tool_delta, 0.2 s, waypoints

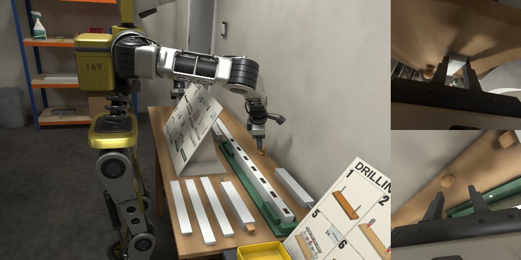R 293 506 1025, 25 92 30, -16 35 -92, 50. L -47 572 1547, 16 71 -69, 97 0 23, 29. Base. Camera 588, 2 41 91, 100 -5 0

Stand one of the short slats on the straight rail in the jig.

R502483509501504467500 L500500499501500501471 B500500500
